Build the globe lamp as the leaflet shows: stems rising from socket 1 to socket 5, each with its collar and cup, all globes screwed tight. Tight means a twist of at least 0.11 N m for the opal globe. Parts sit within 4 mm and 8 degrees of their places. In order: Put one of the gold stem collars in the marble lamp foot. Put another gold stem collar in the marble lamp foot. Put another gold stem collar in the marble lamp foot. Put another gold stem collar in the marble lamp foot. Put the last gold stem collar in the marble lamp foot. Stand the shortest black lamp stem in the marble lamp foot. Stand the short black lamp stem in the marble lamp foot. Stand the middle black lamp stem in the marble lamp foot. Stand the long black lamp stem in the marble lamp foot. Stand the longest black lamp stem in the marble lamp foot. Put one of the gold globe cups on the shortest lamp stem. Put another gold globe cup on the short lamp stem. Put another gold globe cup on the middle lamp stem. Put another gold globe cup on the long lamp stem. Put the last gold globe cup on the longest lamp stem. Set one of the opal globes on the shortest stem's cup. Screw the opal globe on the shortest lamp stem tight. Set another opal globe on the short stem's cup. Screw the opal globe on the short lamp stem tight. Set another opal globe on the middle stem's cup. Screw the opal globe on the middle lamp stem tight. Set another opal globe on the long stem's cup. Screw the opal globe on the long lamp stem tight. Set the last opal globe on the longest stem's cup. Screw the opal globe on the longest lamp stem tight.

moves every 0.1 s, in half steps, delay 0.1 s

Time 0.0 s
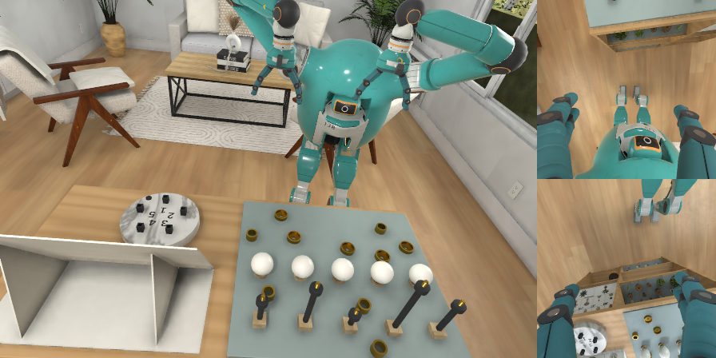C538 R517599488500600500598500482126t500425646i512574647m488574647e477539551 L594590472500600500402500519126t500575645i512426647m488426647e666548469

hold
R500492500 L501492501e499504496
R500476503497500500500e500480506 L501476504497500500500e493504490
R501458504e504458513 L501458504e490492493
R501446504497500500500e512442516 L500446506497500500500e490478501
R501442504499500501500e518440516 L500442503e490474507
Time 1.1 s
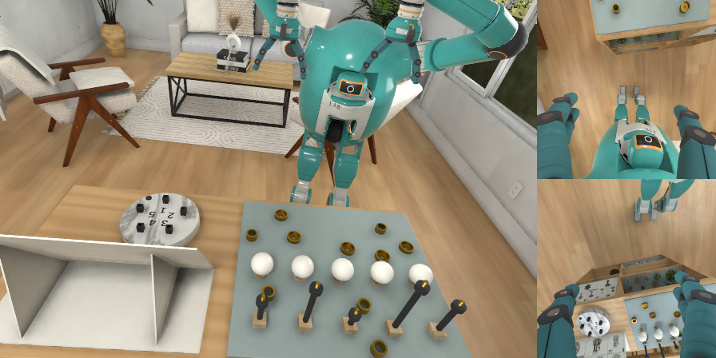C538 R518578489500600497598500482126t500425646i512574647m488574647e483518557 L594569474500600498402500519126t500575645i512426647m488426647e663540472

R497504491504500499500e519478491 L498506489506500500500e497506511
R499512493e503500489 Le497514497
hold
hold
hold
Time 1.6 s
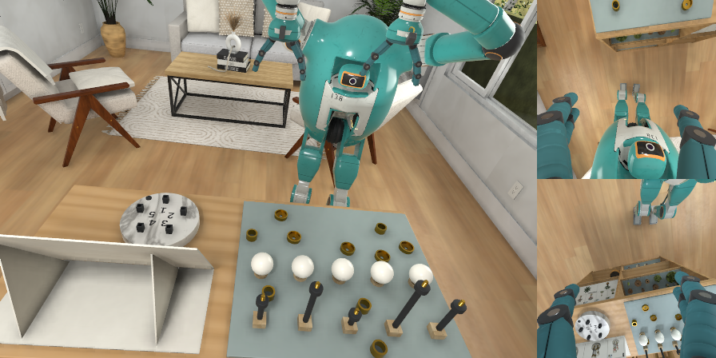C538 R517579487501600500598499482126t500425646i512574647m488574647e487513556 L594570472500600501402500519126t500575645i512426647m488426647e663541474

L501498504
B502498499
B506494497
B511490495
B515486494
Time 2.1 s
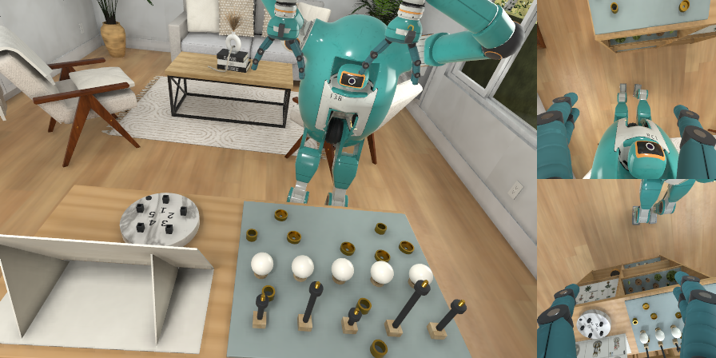C538 R516578487500600499598499482126t500425646i512574647m488574647e485513556 L593570472500600500402500519126t500575645i512426647m488426647e661540473

B518482492
B521479491
B525476489
B528472488
B530470487
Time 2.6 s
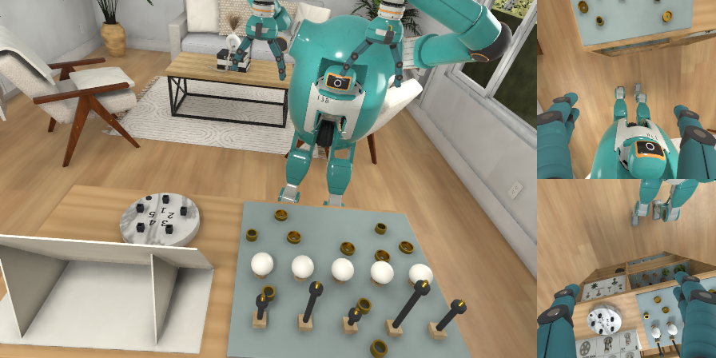C538 R499578481500600499598499478126t500425646i512574647m488574647e473513551 L575569462500600500403500523126t500575645i512426647m488426647e646540462

B532468486
B535466484
B536464484
B537463483
B538462483
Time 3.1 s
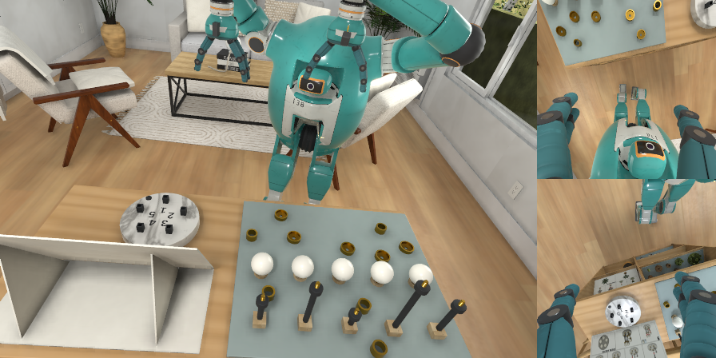C538 R472578471501600499596499472126t500425646i512574647m488574647e450513544 L547570448500600500404500528126t500575645i512426647m488426647e619540445

B539462483
B539461483
B538462483
B537464484
B535465484
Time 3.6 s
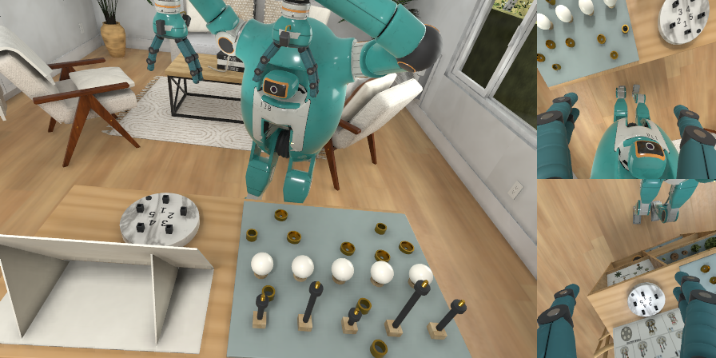C538 R444578463501600499594499467126t500425646i512574647m488574647e424513536 L517570436500600500406500534126t500575645i512426647m488426647e585540427

B534466485
B532469486
B529471487
B526474488
B523477490
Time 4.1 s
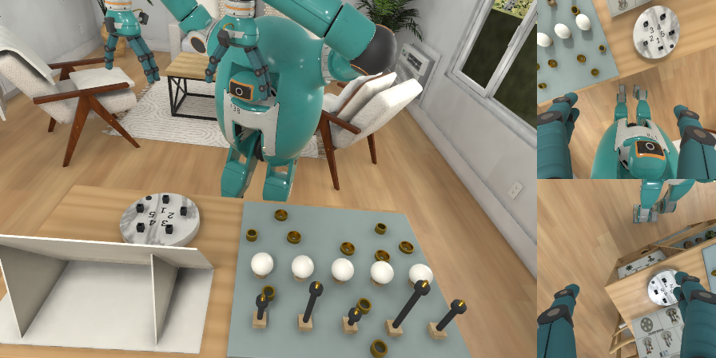C538 R414578457501600499592499461126t500425646i512574647m488574647e401513532 L486570425500600500408500540126t500575645i512426647m488426647e556540413

B520480491
B517484493
B513488494
B509491496
B505495498
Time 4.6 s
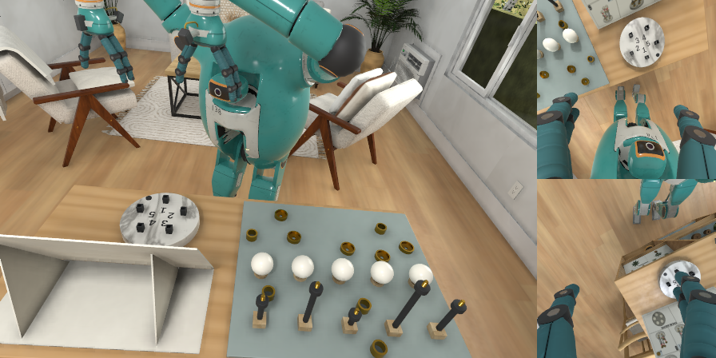C538 R401578455501600499591499458126t500425646i512574647m488574647e388513530 L472570421500600500409500542126t500575645i512426647m488426647e539540406

hold
hold
hold
hold
hold
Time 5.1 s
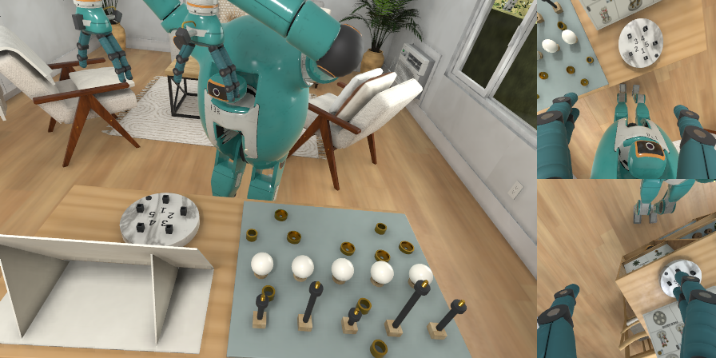C538 R400578455500600499591499458126t500425646i512574647m488574647e387513529 L470569421500600500409500543126t500575645i512426647m488426647e537540406

R486500508e484512509 L509522489t500497500i500504500m500504500e523496501
R474500519e470526520 L520546478t500488500i500512500m500512500e547492500
R465500524e464532526 L533570468t500488500i500512500m500512500e560508496
R461502526e465532527 L541590459t500489500i500511500m500511500e561536489
R462498524e472528529 L544598453t500493500i500511500m500511500
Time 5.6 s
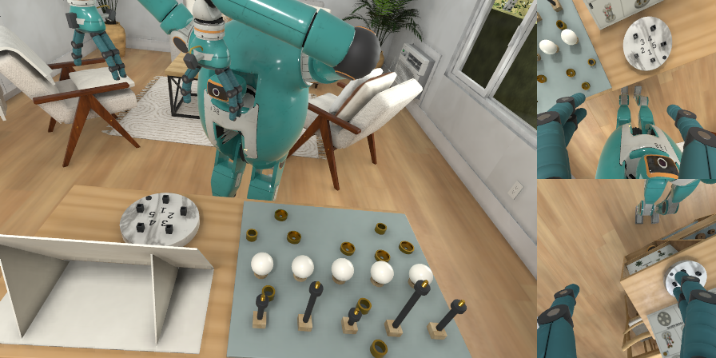C538 R393578459501600499591499458126t500425646i512574647m488574647e381518533 L476582416500600500410500543110t500564646i512438647m488438647e545540405

R470502520e484518521 L547602453t500494500i500511500m500511500
R484500512 L547600453t500495500i500511500m500511500
R496498504 L547600453t500494500i500511500m500511500
L547600453t500493500i500511500m500511500
L545602452t500492500i500511500m500511500
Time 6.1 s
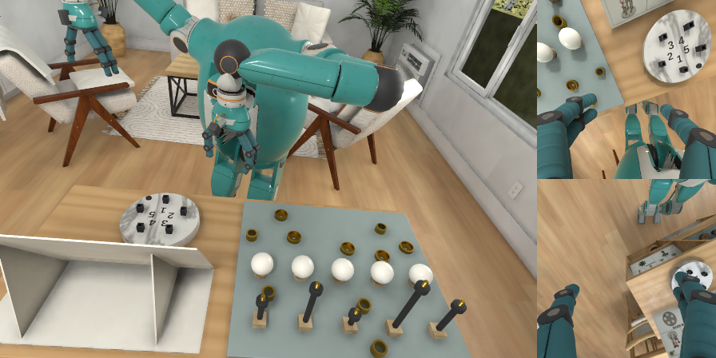C538 R388578463501600499591499458126t500425646i512574647m488574647e377522538 L488610403500600501410500543085t500555646i512453647m488453647e561555403

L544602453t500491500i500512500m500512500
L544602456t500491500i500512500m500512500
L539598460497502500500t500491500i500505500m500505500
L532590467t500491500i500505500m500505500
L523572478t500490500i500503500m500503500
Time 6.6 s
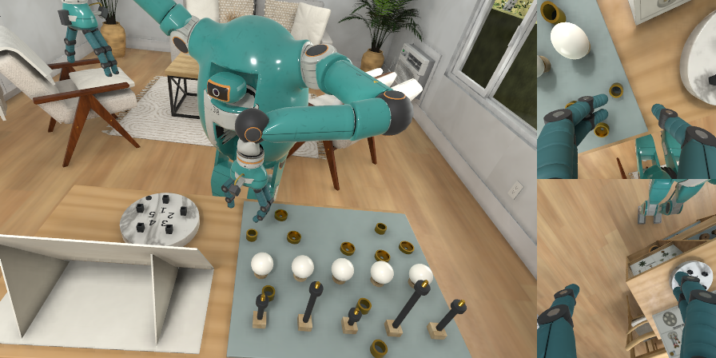C538 R388578463500600499591499458126t500425646i512574647m488574647e377522538 L500638391500600500410500544059t500543646i512467647m488467647e572569404

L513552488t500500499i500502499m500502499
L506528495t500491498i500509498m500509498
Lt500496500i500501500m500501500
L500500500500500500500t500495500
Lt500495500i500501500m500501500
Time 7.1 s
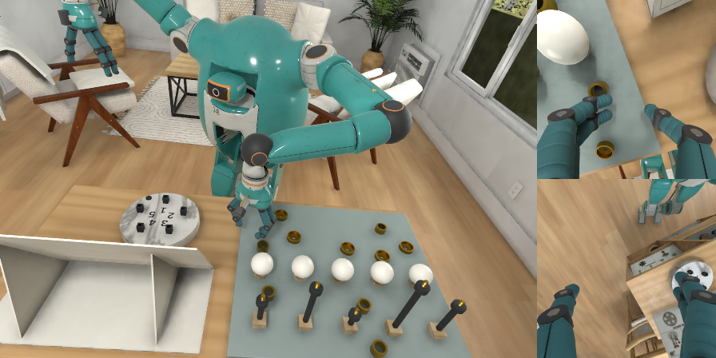C538 R388578463500600499591499458126t500425646i512574647m488574647e377522538 L503647389500600500410500544043t500533645i512472646m488472646e574574405

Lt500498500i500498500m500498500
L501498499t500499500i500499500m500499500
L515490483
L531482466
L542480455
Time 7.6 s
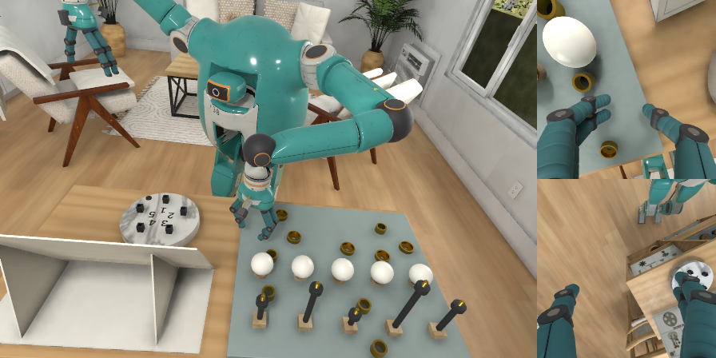C538 R388578463500600499591499458126t500425646i512574647m488574647e377522538 L505646386500600500410500544043t500531645i512471646m488471646e575574405

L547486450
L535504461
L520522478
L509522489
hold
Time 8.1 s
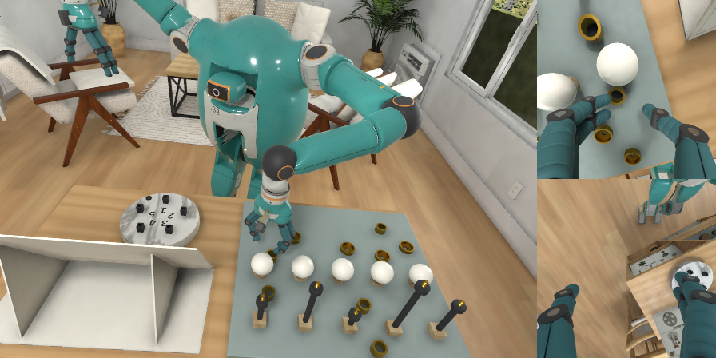C538 R388578463500600499591499458126t500425646i512574647m488574647e377522538 L514647376500600500410500544043t500531645i512470647m488470647e580572408

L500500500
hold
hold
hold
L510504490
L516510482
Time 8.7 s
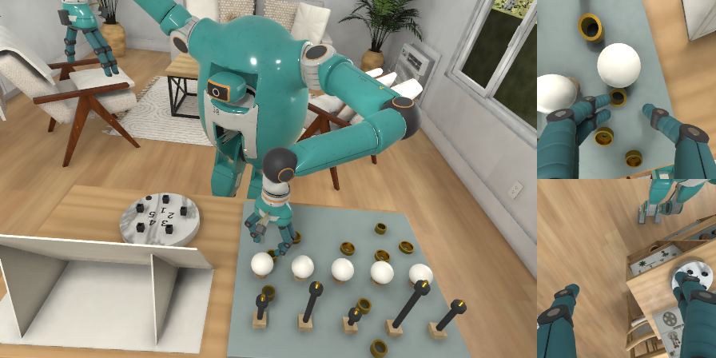C538 R388578463500600499591499458126t500425646i512574647m488574647e377522538 L514647376500600500410500544043t500531645i512470647m488470647e580573408

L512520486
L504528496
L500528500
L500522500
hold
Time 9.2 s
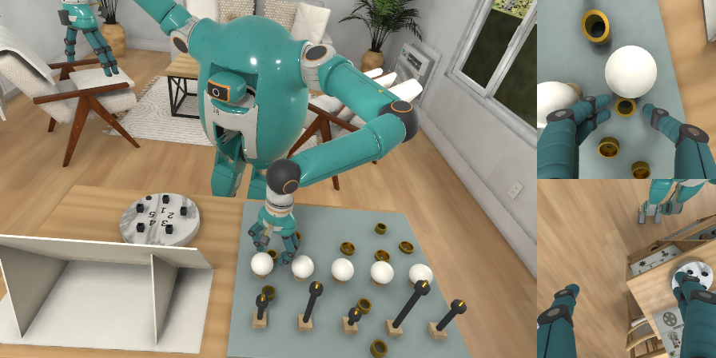C538 R388578463500600499591499458126t500425646i512574647m488574647e377522538 L517652374500600500410500544043t500531645i512470647m488470647e580575408

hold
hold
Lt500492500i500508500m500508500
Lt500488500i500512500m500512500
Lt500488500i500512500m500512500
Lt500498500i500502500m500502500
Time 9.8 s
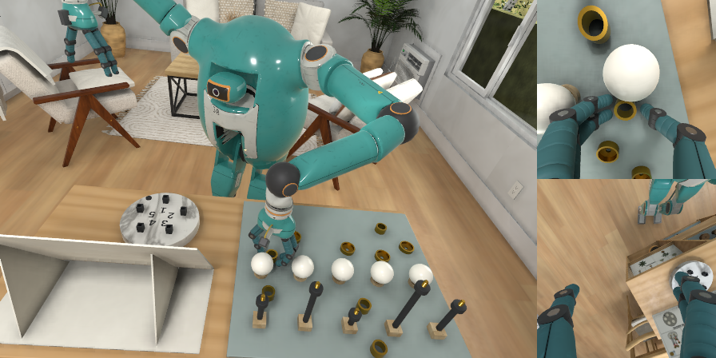C538 R388578463500600499591499458126t500425646i512574647m488574647e377522538 L517654374500600500410500544037t500528645i512473647m488473647e580576408

Lt500493497i500505498m500505498
Lt500487495i500509497m500510497
L500502500t500483493i500513495m500513495
Lt500486495i500512496
L497488500500498500500t500486495i500512496m500513496
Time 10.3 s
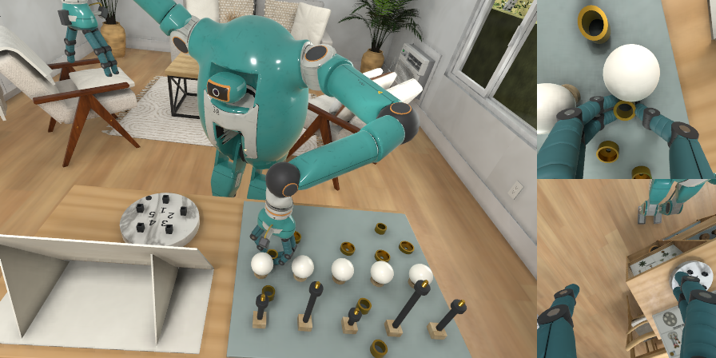C538 R388578463500600499591499458126t500425646i512574647m488574647e377522538 L517654374500600500410500544020t500518644i512482646m488481646e580576408

L494466503m500512496
L474452508500496500500
L447452514500490500500t500485494
L419460524500486500500
L397468531501484499500
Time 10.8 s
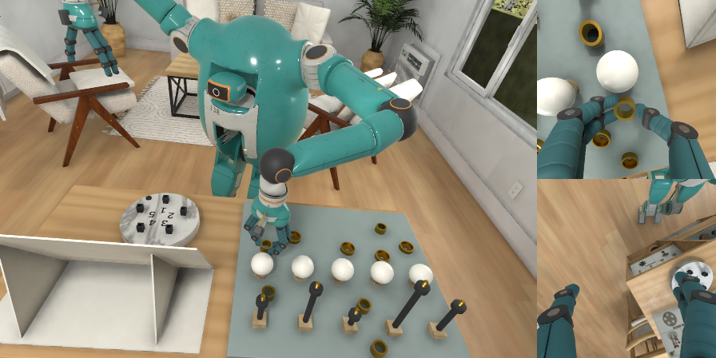C538 R388578463500600499591499458126t500425646i512574647m488574647e377522538 L513647375500600500409500541019t500518645i512482646m488482646e577573406

L387476532501484499500e412498473
L386482533500482500500e406498479
L384486535500482500500
L387488535500482500500
L384488535500482503500
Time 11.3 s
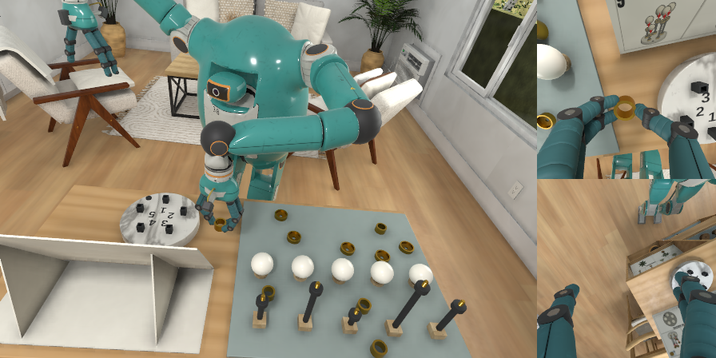C538 R388578463500600499591499458126t500425646i512574647m488574647e377522538 L480639384501600500403501524019t500518644i512482646m488482646e552573400

L384488535500484503500
L384490535500484500500
L384492535500482500500
L390496532500482500500
L399502529499484501500
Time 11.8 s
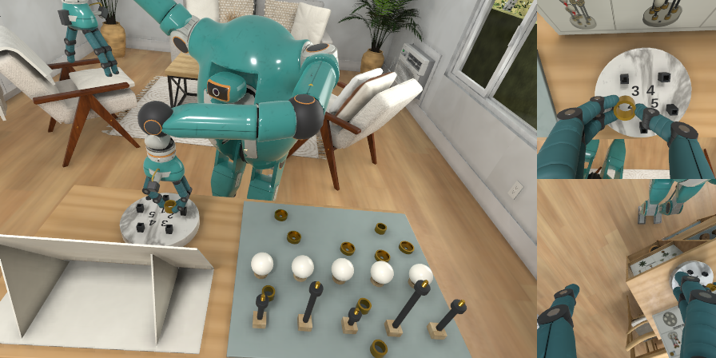C538 R388578463500600499591499458126t500425646i512574647m488574647e377522538 L451636393500600501400500509019t500518644i512482646m488482646e522574403

L417512526499488501500
L446522518499492501500
L470520509499494501500
L489510502
hold
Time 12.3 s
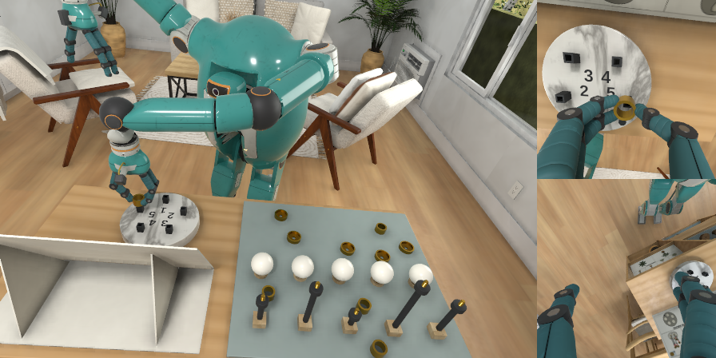C538 R388578463500600499591499458126t500425646i512574647m488574647e377522538 L429640399500600500400500497019t500518644i512482646m488482646e502576412

hold
hold
L501504501
L500506503
L498506504
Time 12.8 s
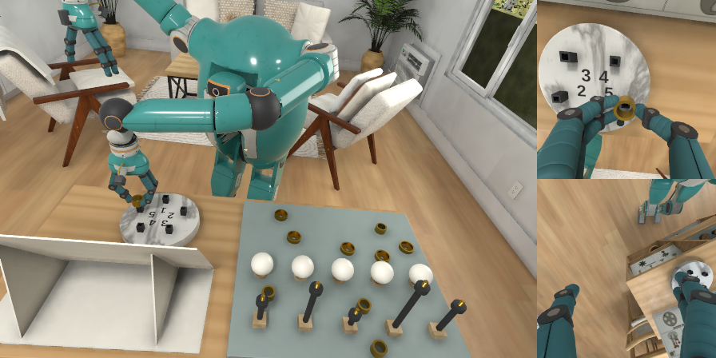C538 R388578463500600499591499458126t500425646i512574647m488574647e377522538 L428640399500600500400500496019t500518644i512482646m488482646e502576412

L498506507
L498508507
L498508504
L500508503
L501510501
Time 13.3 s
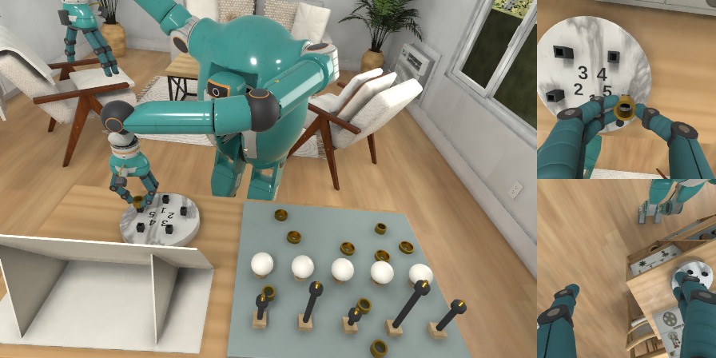C538 R388578463500600499591499458126t500425646i512574647m488574647e377522538 L428642401500600500400500497019t500518644i512482646m488482646e502578412

L500510500
L500510500
L500510500
L500510500
L500508500
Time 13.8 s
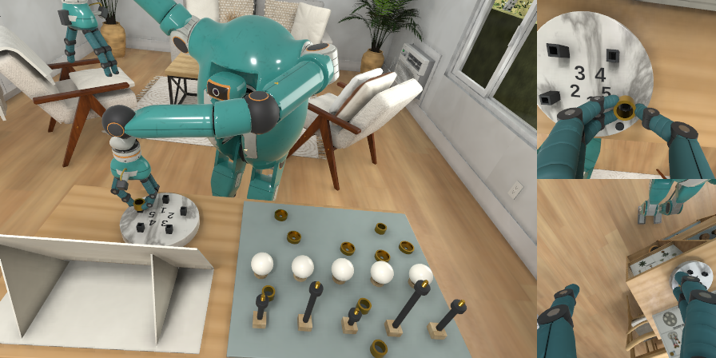C538 R388578463500600499591499458126t500425646i512574647m488574647e377522538 L428645401500600500400500497019t500518644i512482646m488482646e502579412

L500508500
L500510500
L500510500
L500508500
L500508500
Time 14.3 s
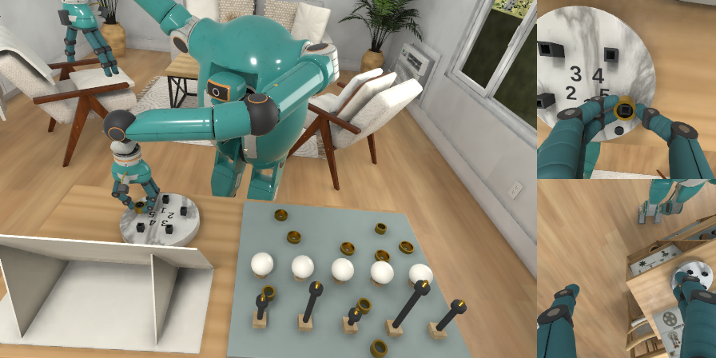C538 R388578463500600499591499458126t500425646i512574647m488574647e377522538 L428648401500600500400500497019t500518644i512482646m488482646e501580412

L500506500
hold
hold
Lt500493497i500506498m500506498
L500500500t500499500i500501500m500500501
L500498500t500502500i500498500m500498500
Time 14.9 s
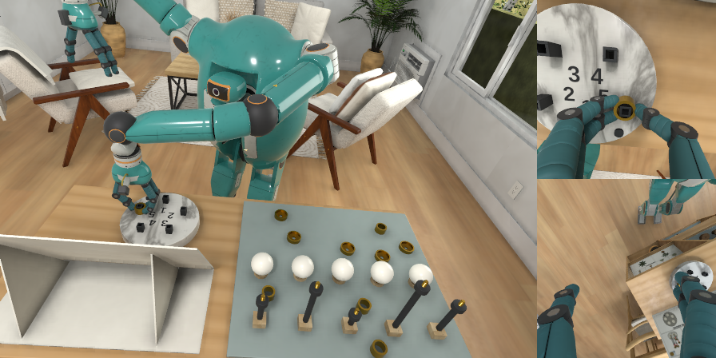C538 R388578463500600499591499458126t500425646i512574647m488574647e377522538 L428649401500600500400500497019t500518645i512482646m488482646e501581413

L500492500t500502500i500497500m500497500
L504476499t500503500i500496500m500496500
L513458499t500508500i500492500m500492500
L538456500t500509500i500491500m500491500
L565464499t500508500
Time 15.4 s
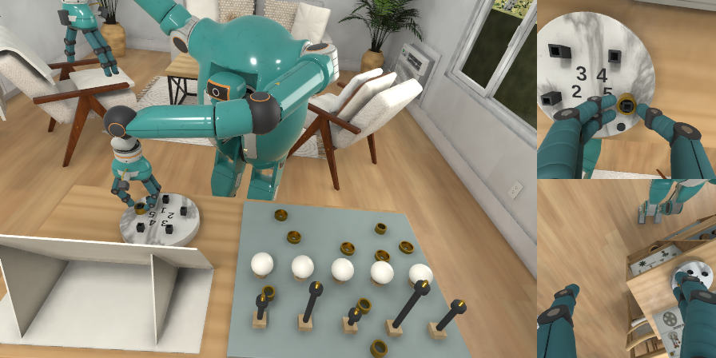C538 R388578463500600499591499458126t500425646i512574647m488574647e377522538 L429645401500600500400500497026t500522645i512479646m488478646e503578411

L593476497m500496500
L610486498
L618494496501498499500
L619498498
L619502498
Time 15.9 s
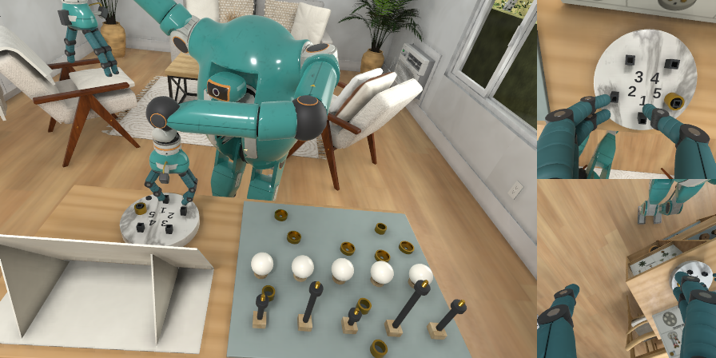C538 R388578463501600499591499458126t500425646i512574647m488574647e377522538 L455637401499600500400499496043t500531645i512470646m488470646e530574401

L618502496
L619502495
L619504498
L617504499501498499500
L619502498
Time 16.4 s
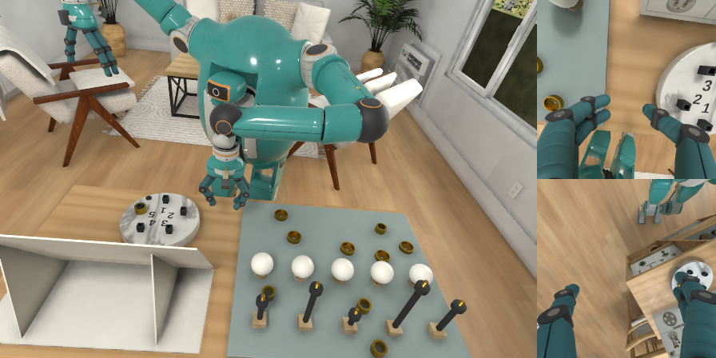C538 R388578463501600499591499458126t500425646i512574647m488574647e377522538 L488638400499600500400499496043t500531645i512470646m488470646e563572402

L619502498
L619504498
L619504498e596460564
L618502496
L618502496500498500500
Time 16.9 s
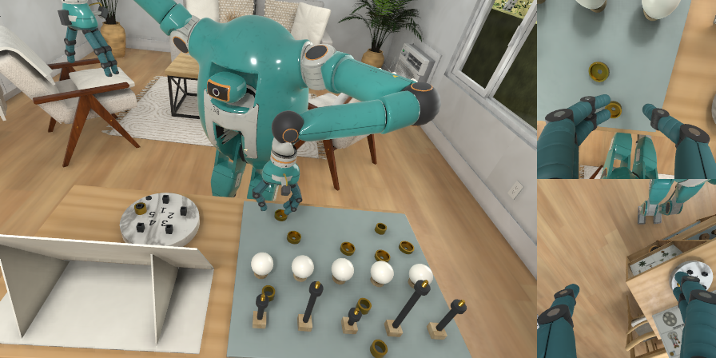C538 R388578463501600499591499458126t500425646i512574647m488574647e377522538 L521639400500600500400500495043t500531645i512470646m488470646e593564416

L619502498
L619502498
L619502498
L619502498
L619504498
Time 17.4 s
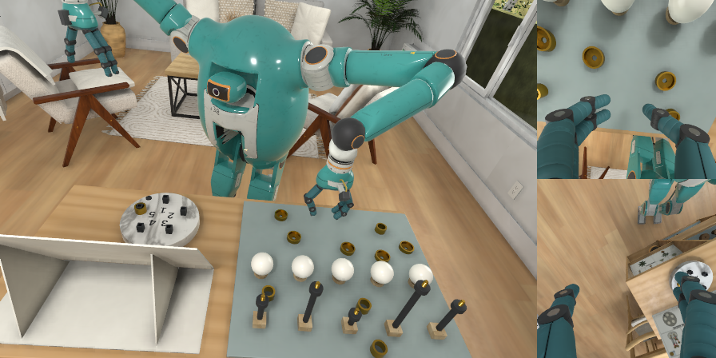C538 R388578463501600499591499458126t500425646i512574647m488574647e377522538 L554639399499600500400499494043t500531645i512470646m488470646e611552439

L619506498500498497500
L617508499
L609512499
L596518497e506492524
L569526498
